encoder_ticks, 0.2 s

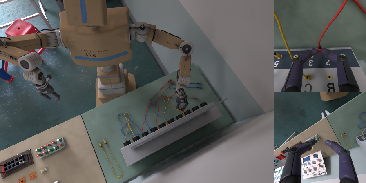R joints 139 41 -111 118 -84 25 87, 370 -297 1176, 20 -5 -98, 26 97 0, 25, tips 0 -21 146, 0 21 146. L joints 82 69 -122 83 -25 -16 33, 444 570 860, 47 18 -86, -36 93 0, 6, tips 0 10 145, 0 -12 144. Torso joints 575. Base. Camera 730 169 2144, -34 4 -94, 11 99 1
3634,2516,781,3395,1095,2335,3044,25,0,-21,146,0,21,146,2980,2831,663,2991,1762,1864,2428,6,0,10,145,0,-12,144,575,0,0,2048

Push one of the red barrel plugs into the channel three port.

3634,2515,781,3395,1095,2335,3044,25,0,-22,146,0,21,146,2969,2781,680,2980,1742,1842,2464,0,0,-6,138,0,9,133,576,0,0,2048
